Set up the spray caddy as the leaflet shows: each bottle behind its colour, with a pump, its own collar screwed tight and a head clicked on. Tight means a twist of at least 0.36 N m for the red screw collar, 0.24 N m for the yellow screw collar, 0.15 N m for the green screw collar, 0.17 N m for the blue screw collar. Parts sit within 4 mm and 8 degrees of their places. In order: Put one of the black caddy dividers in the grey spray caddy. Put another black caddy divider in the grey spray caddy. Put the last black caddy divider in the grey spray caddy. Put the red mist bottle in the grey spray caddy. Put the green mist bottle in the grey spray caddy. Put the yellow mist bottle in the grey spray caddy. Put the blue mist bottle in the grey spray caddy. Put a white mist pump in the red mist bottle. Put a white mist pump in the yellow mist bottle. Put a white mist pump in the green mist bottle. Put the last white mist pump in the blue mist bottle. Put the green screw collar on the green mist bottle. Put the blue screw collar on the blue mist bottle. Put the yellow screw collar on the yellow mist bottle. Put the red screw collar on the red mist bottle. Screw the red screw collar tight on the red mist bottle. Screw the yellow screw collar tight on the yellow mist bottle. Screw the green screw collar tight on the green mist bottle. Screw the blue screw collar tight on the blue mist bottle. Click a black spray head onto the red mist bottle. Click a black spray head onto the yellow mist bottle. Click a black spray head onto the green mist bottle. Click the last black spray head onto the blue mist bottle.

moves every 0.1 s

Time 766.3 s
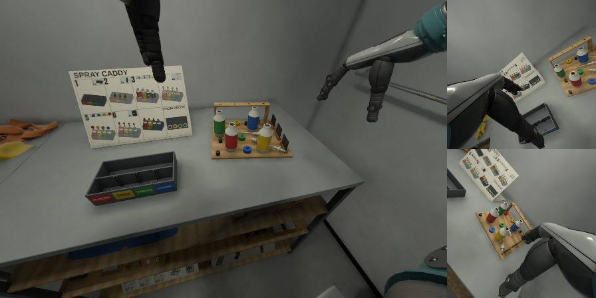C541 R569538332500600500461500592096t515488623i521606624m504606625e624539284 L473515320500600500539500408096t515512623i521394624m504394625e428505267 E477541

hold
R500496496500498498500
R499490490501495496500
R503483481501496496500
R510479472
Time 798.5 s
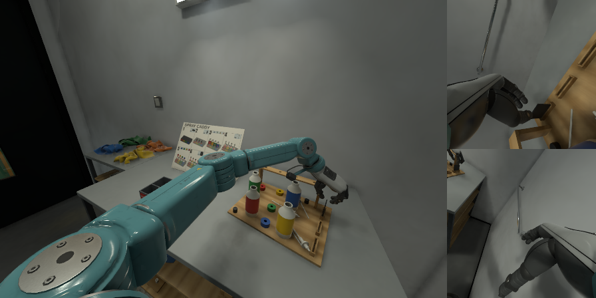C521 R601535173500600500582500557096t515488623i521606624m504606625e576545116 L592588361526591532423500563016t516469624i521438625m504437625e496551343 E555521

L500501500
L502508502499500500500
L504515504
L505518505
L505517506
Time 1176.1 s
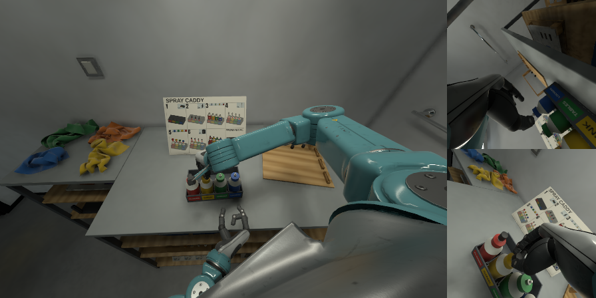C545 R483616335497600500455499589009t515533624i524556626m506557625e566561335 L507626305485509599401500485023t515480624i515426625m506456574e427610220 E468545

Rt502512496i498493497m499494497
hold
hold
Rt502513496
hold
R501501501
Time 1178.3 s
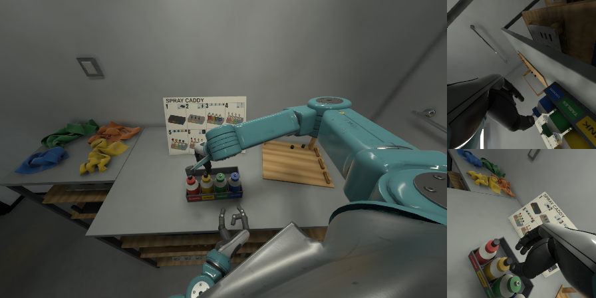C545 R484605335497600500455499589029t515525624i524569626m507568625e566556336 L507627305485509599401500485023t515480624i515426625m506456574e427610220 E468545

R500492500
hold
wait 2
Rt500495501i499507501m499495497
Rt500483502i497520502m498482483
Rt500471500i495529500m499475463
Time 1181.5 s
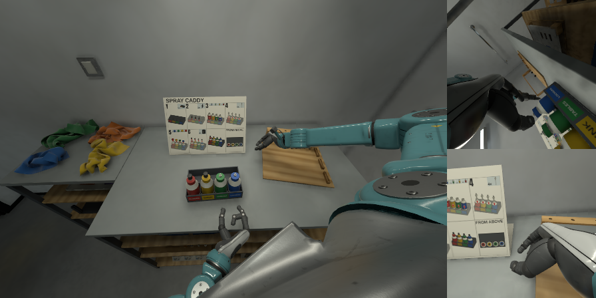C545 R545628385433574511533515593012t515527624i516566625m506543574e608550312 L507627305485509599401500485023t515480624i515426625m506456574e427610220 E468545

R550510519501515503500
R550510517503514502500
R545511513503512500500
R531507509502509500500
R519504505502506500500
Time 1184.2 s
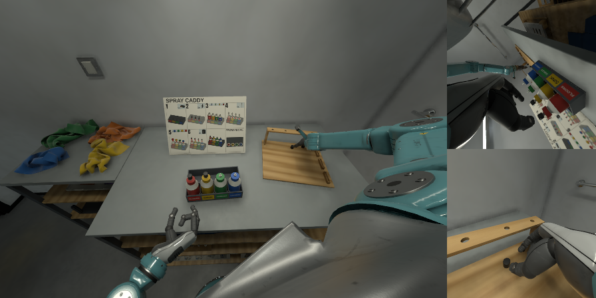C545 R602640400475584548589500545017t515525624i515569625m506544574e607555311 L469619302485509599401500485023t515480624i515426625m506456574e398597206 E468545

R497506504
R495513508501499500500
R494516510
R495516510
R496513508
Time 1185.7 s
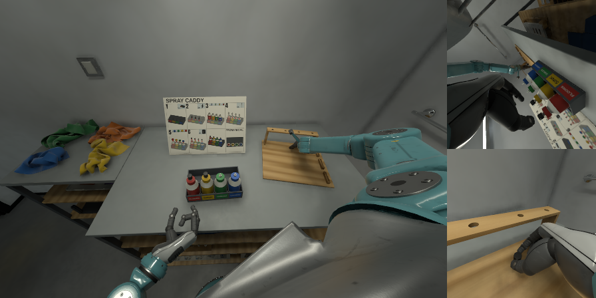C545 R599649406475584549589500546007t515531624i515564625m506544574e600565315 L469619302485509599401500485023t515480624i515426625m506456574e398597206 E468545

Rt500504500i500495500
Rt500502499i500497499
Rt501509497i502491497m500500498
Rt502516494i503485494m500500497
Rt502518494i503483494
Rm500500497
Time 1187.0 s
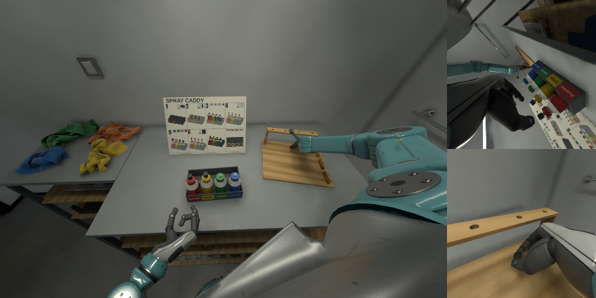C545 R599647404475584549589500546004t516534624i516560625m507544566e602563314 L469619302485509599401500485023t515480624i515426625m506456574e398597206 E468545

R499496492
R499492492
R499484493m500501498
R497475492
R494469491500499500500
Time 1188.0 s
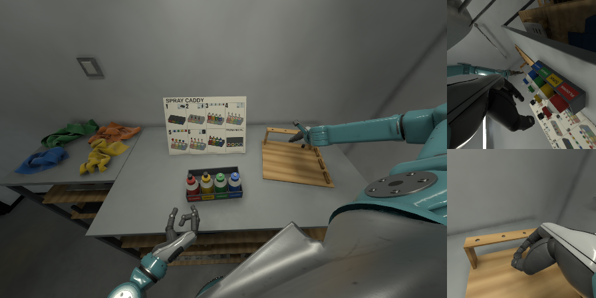C545 R585623392465584542575499566004t516534624i516560625m507545562e613540306 L469619302485509599401500485023t515480624i515426625m506456574e398597206 E468545

R464480478500482501500
R462486477500481500500
R461491476500481500500
R460496475499481501500
R459499475499481501500
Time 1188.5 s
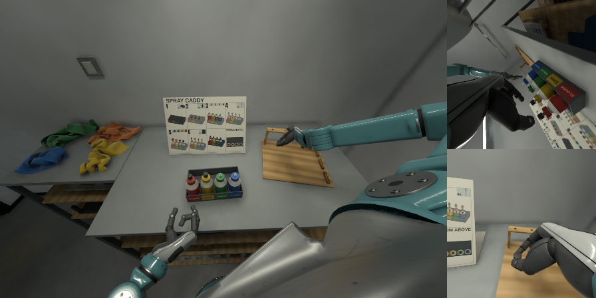C545 R564616378453584527549500587004t516534624i516560625m507545562e615533302 L469619302485509599401500485023t515480624i515426625m506456574e398597206 E468545

R458500475500482500500
R458500475500482500500
R458500475500482501500
R458500475500482501500
R458500474500481500500
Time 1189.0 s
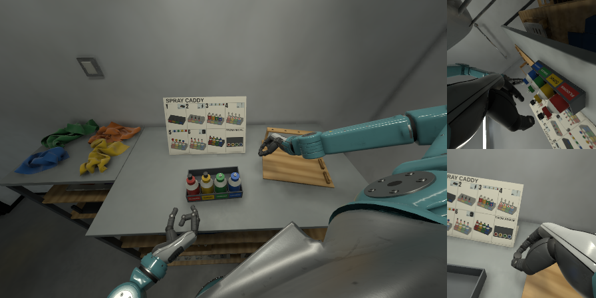C545 R539616362446584508514499599004t516534624i516560625m507545562e614536304 L469619302485509599401500485023t515480624i515426625m506456574e398597206 E468545

R458500475500481500500
R458499475500482500500
R457497475500482501500
R457496475499482501500
R458495475499482500500
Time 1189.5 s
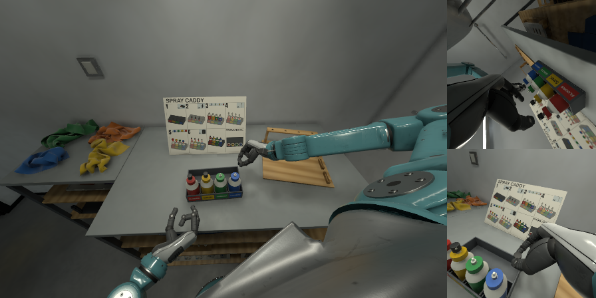C545 R518615350446584491483500599004t516534624i516560625m507545562e611545309 L469619302485509598401500485023t515480624i515426625m506456574e398597206 E468545

R458494475500482500500
R460493477501482500500
R467493481500485500500
R476495486500489500500e488511510
R488497492e494503506
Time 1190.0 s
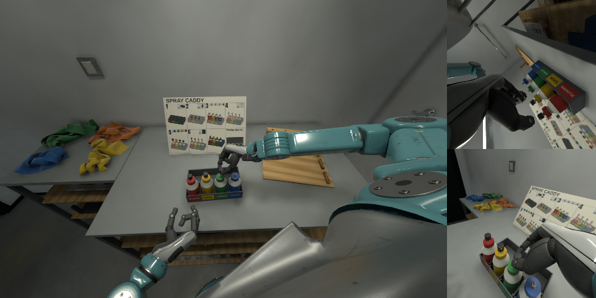C545 R498612337451584476455499589004t516534624i516560625m507545562e604556315 L469619302485509598401500485023t515480624i515426625m506456574e398597206 E468545

hold
R500500500
hold
R500501500
R500505500
R500509500
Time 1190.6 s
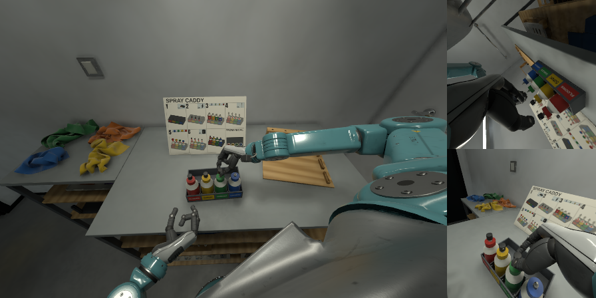C545 R498613337451584476455499589004t516534624i516560625m507545562e603557315 L469619302485509599401500485023t515480624i515426625m506456574e398597206 E468545

R500510500500500499500
R500508500
R500505500
hold
hold
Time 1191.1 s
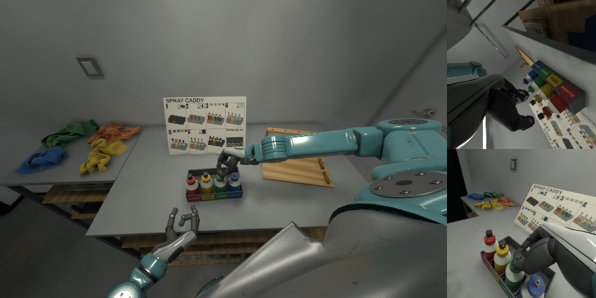C545 R498615337452584476454499589004t516534624i516560625m507545562e602558316 L469619302485509599401500485023t515480624i515426625m506456574e398597206 E468545

Rt501509497i501492497
Rt499500500i500499500
Rt500499500i500501500
Rt500498500i500502500
Rt500498500i500502500
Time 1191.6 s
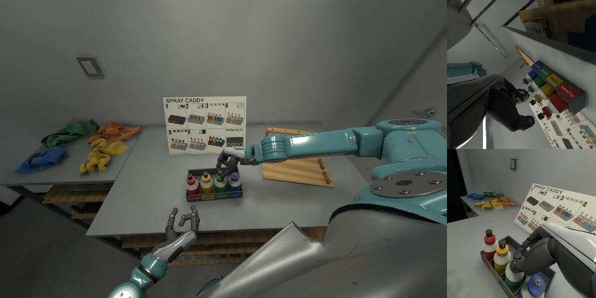C545 R498616337452584476455500589008t516531624i516562625m507545562e602558316 L469619302485509599401500485023t515480624i515426625m506456574e398597206 E468545

Rt500498500i500503500
Rt500495500i500505500m500499504
Rt499495500i499504500m500499506
Ri499503500m500500507
Rm500500506
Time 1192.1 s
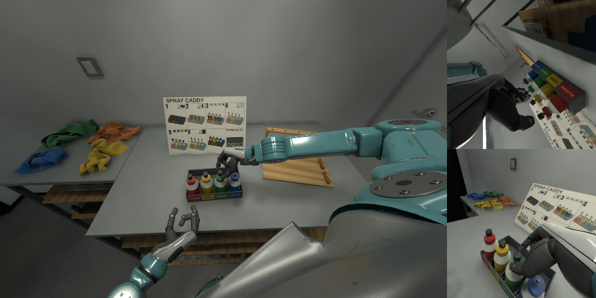C545 R498616337452584476455500589015t515526624i515568625m507544569e602558316 L469619302485509599401500485023t515480624i515426625m506456574e398597206 E468545

R500496500m500500505
R500488500m500499504
R500483500m499500502
R500482501500499501500m499500502
R500487501
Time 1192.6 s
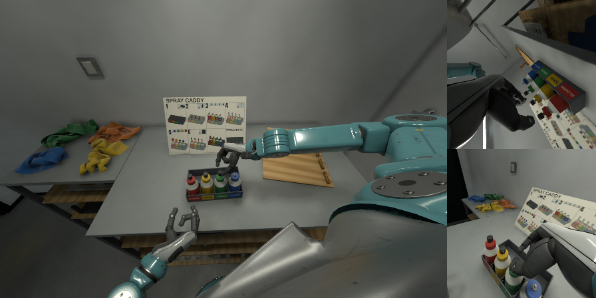C545 R498609337451584475454499589015t515525624i515568625m506543574e603555315 L469619302485509599401500485023t515480624i515426625m506456574e398597206 E468545

R500494501m500500501
hold
R500500500
Rt500505500i500496500
hold
Ri500496500
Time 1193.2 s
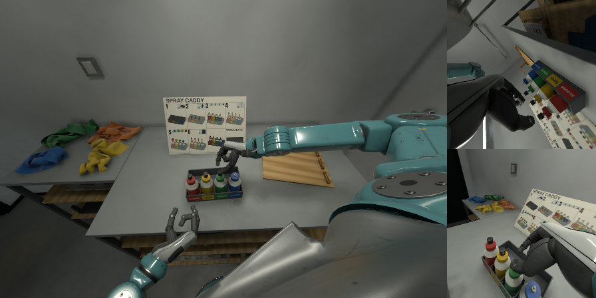C545 R498608337451584475454499589011t515529624i515566625m506543574e604555315 L469619302485509599401500485023t515480624i515426625m506456574e398597206 E468545

Rt500504500i500495500
Rt500504500
Ri500495500
Rt500504500i501495500
Rt500504500i501495500
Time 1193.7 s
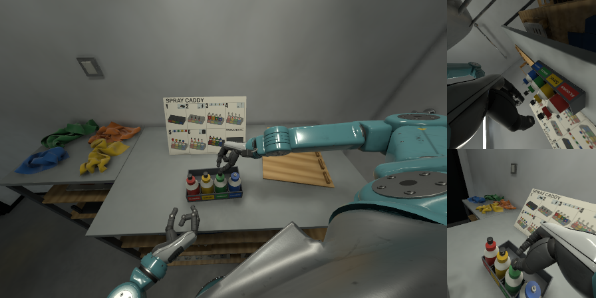C545 R498608337451584475454499589002t516534624i516559626m506543574e604555315 L469619302485509599401500485023t515480624i515426625m506456574e398597206 E468545

Rt500504500i501495500
Rt499504500i500495500
Rt499504500i500495500
Rt499504500i500495500
Rt500504500
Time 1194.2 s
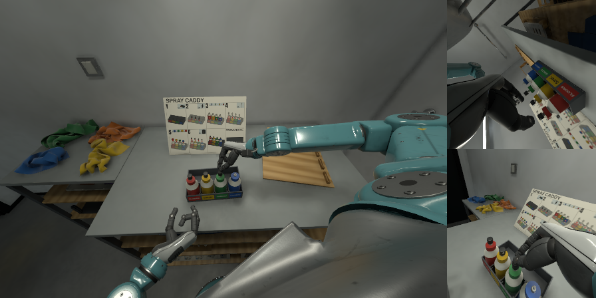C545 R498608337451584475454499589000t515540625i516553626m506543574e604555315 L469619302485509599401500485023t515480624i515426625m506456574e398597206 E468545

Rt501503499i501495499
Rt501508497i501492497m500500498
Rt501513496i502488496m500500497
Rt501515495i502486495m500500497
R500502500m500500497
R500506500t502512495i502487495m500500497
R500509499t501503500i500499500m500500497
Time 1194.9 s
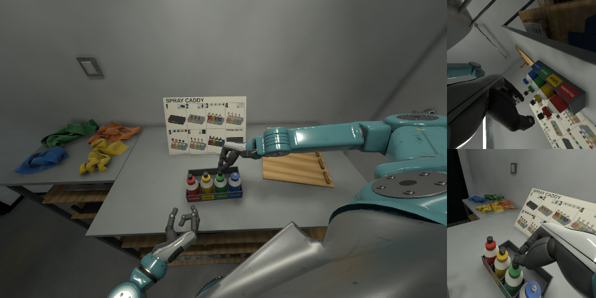C545 R498609337451584475454499589000t514540625i517550625m506543570e603555315 L469619302485509599401500485023t515480624i515426625m506456574e398597206 E468545

R500508499t501502500i500501501m500500499
R500506500t501504499i500501500m500500502
R500506500t502515495i502488495m500500502
R501508500t502516494i503485494m500501498
R501510500m500500497
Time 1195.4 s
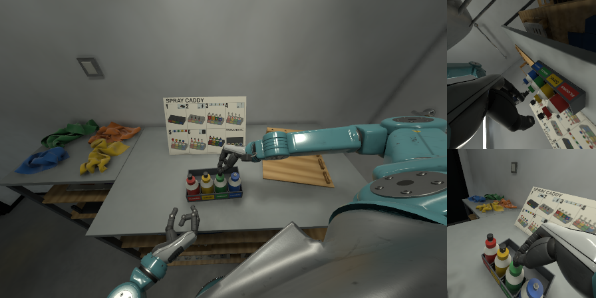C545 R498612337451584475454499589000t515542624i517552626m506544570e603557315 L469619302485509599401500485023t515480624i515426625m506456574e398597207 E468545

R501509501
R500506501m500500497
R500502500
R500495500m500500497
R500488500m500501498
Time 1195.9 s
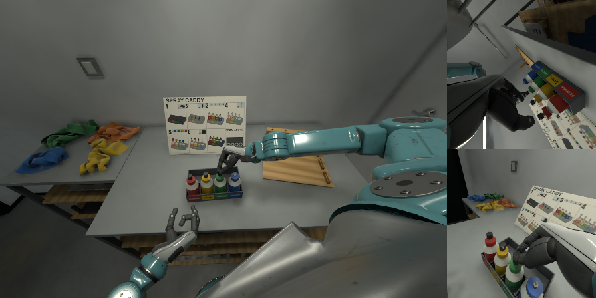C545 R498612337451584475454499589000t516543624i521551626m506544565e603556315 L469619302485509598401500485023t515480624i515426625m506456574e398597206 E468545

R500483500m500501498
R500486500 L500500500
hold
hold
R500500500
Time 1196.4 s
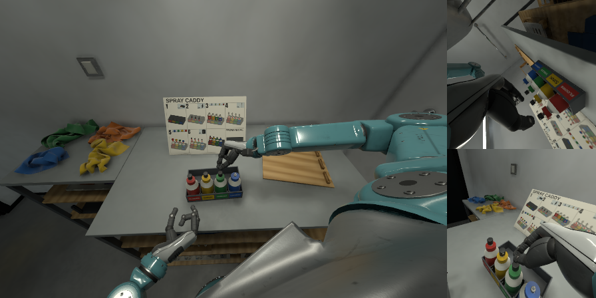C545 R498607337451584475454499589000t515543624i521551626m506545563e604554315 L469619302485509599401500485023t515480624i515426625m506456574e398597206 E468545

hold
R506502503501500498500t501511496i498488495m500500501
R517505510504500495500t500499499i497498498m500499505
R529508516507500492500t500486500i497512500m500498508
R538511521510499489500t500483500i498519501m500500506
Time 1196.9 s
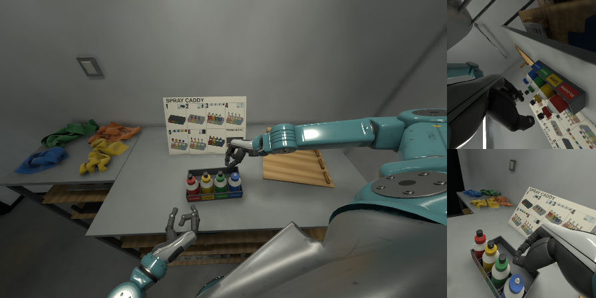C545 R507610343459589482454497588000t515536624i518556625m506543569e607551313 L469619302485509599401500485023t515480624i515426625m506456574e398597206 E468545

R543513524511499487500i497517500m500500506
R544514525511499486500i498509500m500500502
R544513525511499486500m500500502
R544513525511499487500m500500502
R544514524511499487500t500499500
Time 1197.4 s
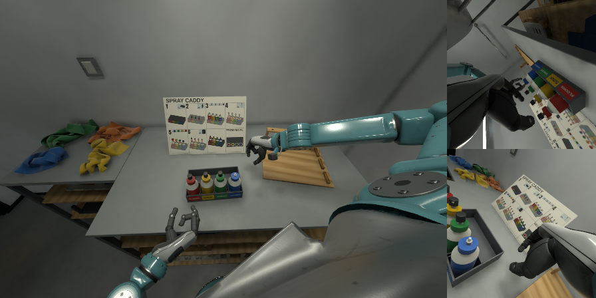C545 R532618357483599501450491586017t515525624i515569626m506544573e612542308 L469619302485509599401500485023t515480624i515426625m506456574e398597206 E468545

R544514524511499487500
R544514525511500486500
R544514525512500486500
R544515524512499487500
R544515524511499487500
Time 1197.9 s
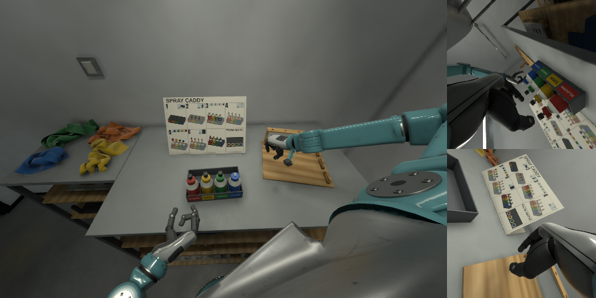C545 R557626371507597522446486583017t515524624i515569626m506544574e614538305 L469619302485509599401500485023t515480624i515426625m506456574e398597206 E468545

R544514525511499486500
R544515525511499486500
R544516524511499487500
R544515524512500487500
R544515525512500487500
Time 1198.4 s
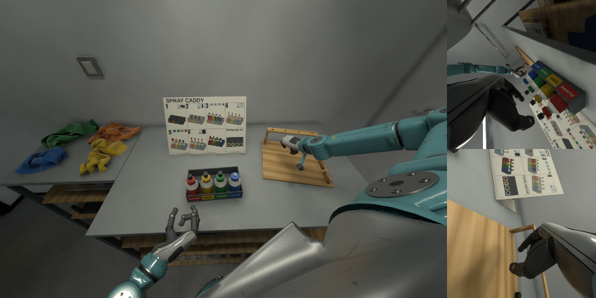C545 R583633385530586541441483579017t515524624i515569626m506544574e613542306 L469619302485509599401500485023t515480624i515426625m506456574e398597206 E468545

R543515525512499487500
R544515525511499486500
R544516524511499486500
R539514522510499488500
R531511517508499491500
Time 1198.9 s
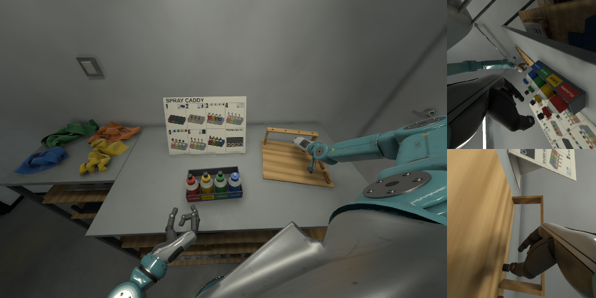C545 R606641398547567557435483574017t515524624i515569626m506544574e609553309 L469619302485509598401500485023t515480624i515426625m506456574e398597206 E468545

R520507511506500494500
R508503504
hold
hold
R503505507e494506505
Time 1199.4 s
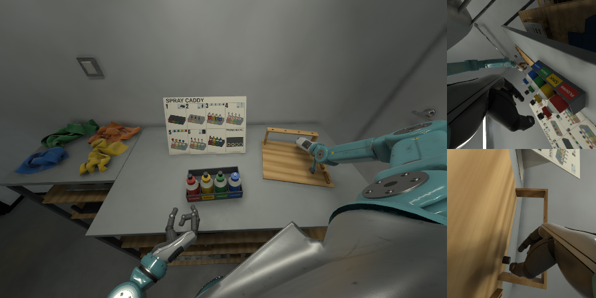C545 R610642400550563559434483574017t515524624i515569626m506544574e608558310 L469619302485509599401500485023t515480624i515426625m506456574e398597206 E468545

R506510513
R508512515
R509513513500500499500
R508511510
R506507507
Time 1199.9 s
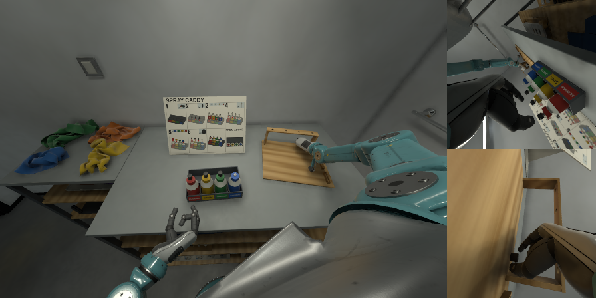C545 R614648407550563559434483573017t515524624i515569626m506544574e601567313 L469619302485509598401500485023t515480624i515426625m506456574e398597206 E468545

R503503503
R501501501
hold
Rt500505500i500494500
hold
Ri500494500
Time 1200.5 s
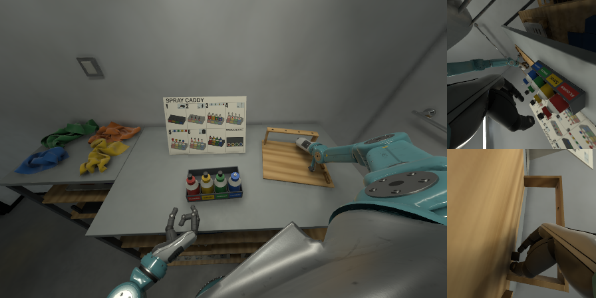C545 R614648408550563559434483573012t515528624i515565626m506544574e600568314 L469619302485509599401500485023t515480624i515426625m506456574e398597206 E468545

Rt500504500i500494500
Rt500504500i500494500
Ri500494500
Rt501500500i500497499
Rt501507498i502491497m500500499
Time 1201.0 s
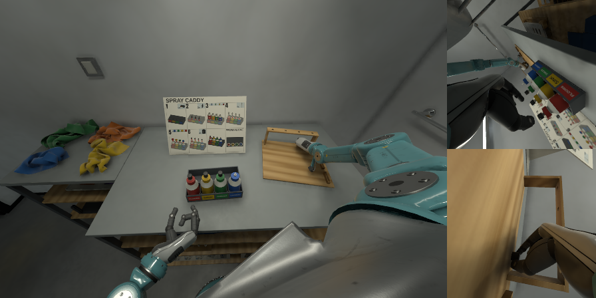C545 R614648408550563559434483573006t515531625i515560626m506544574e600568314 L469619302485509599401500485023t515480624i515426625m506456574e398597206 E468545

Rt502514495i503485494m500500497
Rt502519494i503482493
Rm500500497
Rm500500497
Rt501512497i502488496m500500497
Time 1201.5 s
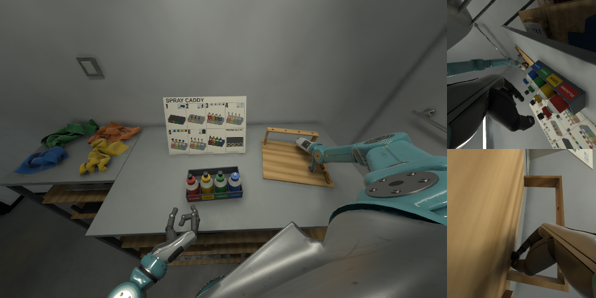C545 R614648408550563559434483573004t515532624i516558625m506544570e600568314 L469619302485509599401500485023t515480624i515426625m506456574e398597206 E468545

Rt501507498i501493498m500500497
Rm500500497
R499499498t501508498m500500497
R497496496m500500497
R493494492
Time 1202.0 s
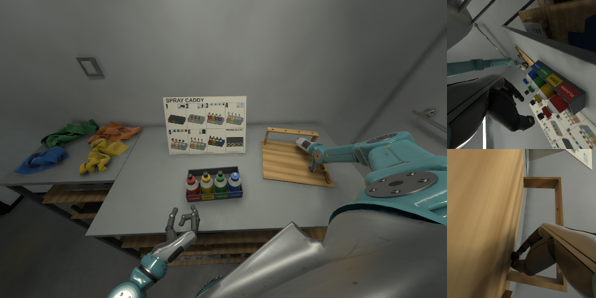C545 R614648407550563559434483573005t515531624i516558625m506544566e601567313 L469619302485509599401500485023t515480624i515426625m506456574e398597206 E468545

R489495486m500500497
R485498481
R483498479
R483499477
R482499476t501509497i501491497m500501499
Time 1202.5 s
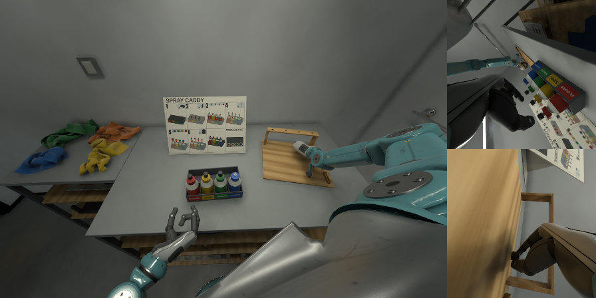C545 R606646397550563559434483573005t515531624i516558625m506544563e607559310 L469619302485509599401500485023t515480624i515426625m506456574e398597206 E468545

R482500476t502511497i502490497
R483501478t501508498i501492498
R487503484
R493507492
R498507497
